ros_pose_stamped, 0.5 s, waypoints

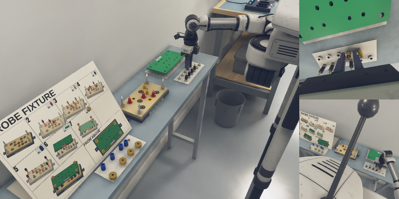R 609 -224 29, 0 0 -100, 0 -100 0, 22. Base. Camera 176 874 710, 41 -67 -61, -86 -51 -1
pose: {position: {x: 0.6090, y: -0.2244, z: 0.0292}, orientation: {x: -1.000, y: -0.002, z: -0.001, w: 0.000}}
gripper: {position: 0.0225}
base: {forward: 0.0000, left: 0.0000, turn_left: 0.000}

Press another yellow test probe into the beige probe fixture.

pose: {position: {x: 0.6090, y: -0.2245, z: 0.0277}, orientation: {x: -1.000, y: -0.002, z: -0.001, w: 0.000}}
gripper: {position: 0.0005}
base: {forward: -0.0001, left: 0.0002, turn_left: 0.000}
